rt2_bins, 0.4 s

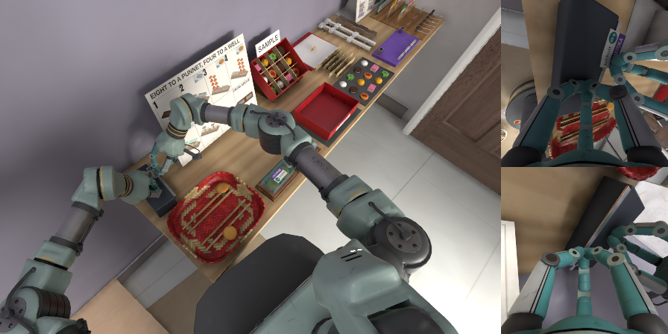R 643 0 76, -2 57 -82, -5 82 57, 0, tips 0 -8 146, 4 3 145, -5 2 146. L 596 49 73, 17 -43 -88, 72 -56 41, 0, tips 0 8 147, 3 0 145, -7 0 146. Base. Camera 109 100 873, 38 -37 -85, -63 -77 5

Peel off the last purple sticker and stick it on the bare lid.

0 129 128 132 128 128 128 193 128 128 128 128 128 128 128 128 128 128 128 128 128 128 128 183 128 128 128 128 128 128 128 128 128 128 128 128
